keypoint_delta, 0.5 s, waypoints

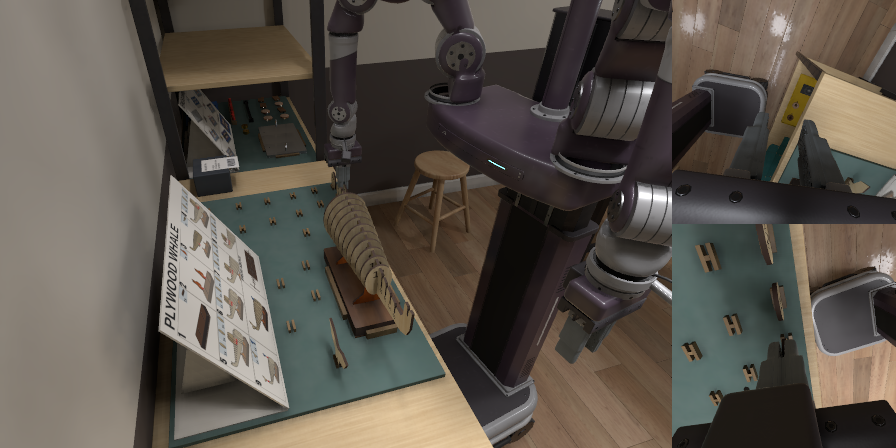R 14 622 1037, 0 100 0, 96 0 27, 4. L 330 479 365, -1 100 0, -90 -1 -44, 32. Base. Camera 708, -1 59 80, 100 1 0

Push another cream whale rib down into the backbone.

R501467499505501501496500499 L500500500 B500500500
